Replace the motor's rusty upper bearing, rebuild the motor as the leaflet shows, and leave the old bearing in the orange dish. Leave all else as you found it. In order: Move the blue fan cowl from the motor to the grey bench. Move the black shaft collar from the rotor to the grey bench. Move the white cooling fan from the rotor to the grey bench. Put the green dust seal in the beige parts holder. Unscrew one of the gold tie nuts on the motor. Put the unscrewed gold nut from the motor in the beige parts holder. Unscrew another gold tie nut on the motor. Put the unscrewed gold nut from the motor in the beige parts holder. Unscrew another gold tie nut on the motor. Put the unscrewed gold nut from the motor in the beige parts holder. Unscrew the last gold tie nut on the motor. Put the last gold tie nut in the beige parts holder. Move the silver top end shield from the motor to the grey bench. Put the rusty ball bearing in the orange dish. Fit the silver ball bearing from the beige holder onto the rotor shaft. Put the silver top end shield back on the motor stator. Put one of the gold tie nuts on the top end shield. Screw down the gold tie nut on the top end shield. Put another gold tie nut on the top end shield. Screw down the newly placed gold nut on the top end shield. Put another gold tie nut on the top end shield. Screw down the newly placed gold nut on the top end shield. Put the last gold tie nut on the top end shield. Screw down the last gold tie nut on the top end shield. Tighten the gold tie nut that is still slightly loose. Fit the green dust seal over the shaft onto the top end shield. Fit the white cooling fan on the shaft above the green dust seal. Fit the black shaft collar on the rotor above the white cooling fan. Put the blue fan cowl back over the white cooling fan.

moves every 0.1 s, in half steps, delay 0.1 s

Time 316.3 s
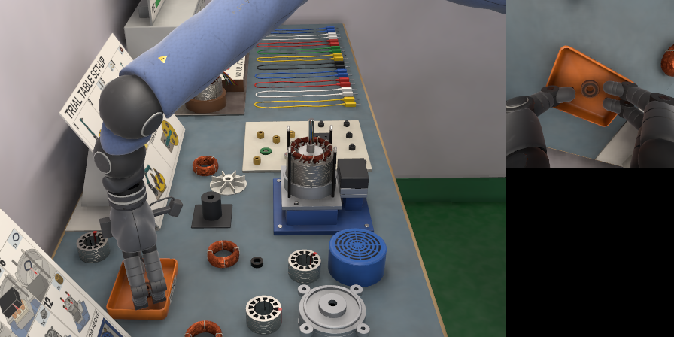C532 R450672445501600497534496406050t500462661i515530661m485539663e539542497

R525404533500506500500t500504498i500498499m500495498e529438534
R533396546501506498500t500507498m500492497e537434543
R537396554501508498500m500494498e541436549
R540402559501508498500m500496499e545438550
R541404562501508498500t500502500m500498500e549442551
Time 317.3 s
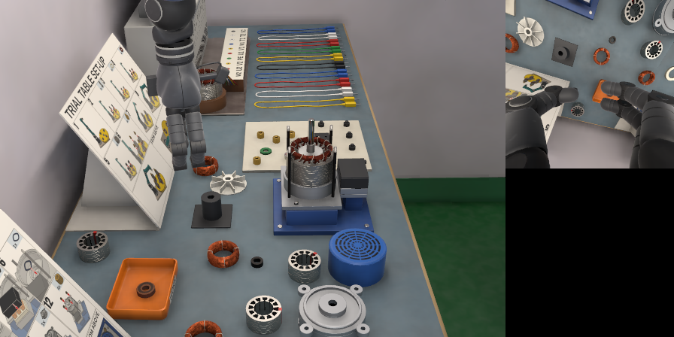C532 R473625480499600496520496402033t500471658i515526660m485528660e570509531

R566476597501508498500t500499500i500502500
R567488599501508498500t500499501i500503501m500500501
R567494599501508498500e566500570
R567504599501508496500e565504565
R566512597501508498500e566510563
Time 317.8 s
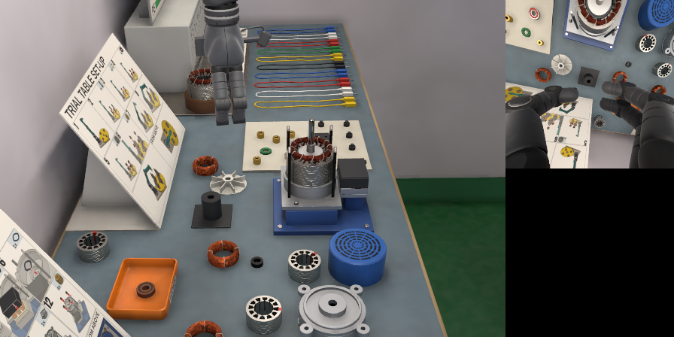C532 R491622508500600496512496401034t500471659i515527660m485528660e590507551

R564526594501510498500
R564540590503510499500
R557556584503508499500
R555568578501508498500e544544552
R548578568500508500500e536546545
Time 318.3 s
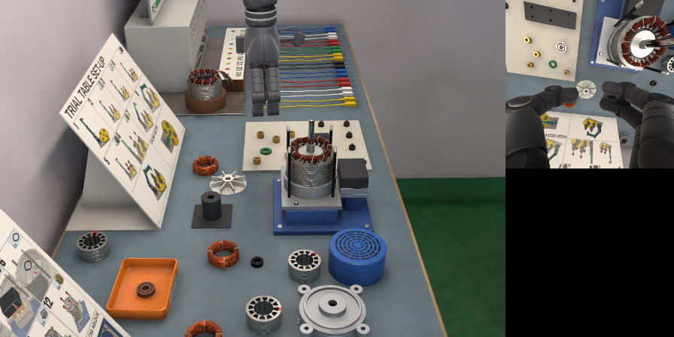C532 R508636533500600496504496400034t500471659i515528660m485528660e607516568

R543586562502508501500e530552543
R541590555502508501500e525558540
R538588552500508500500
R534576545500506500500e523572539
R527560534502506501500e526582542
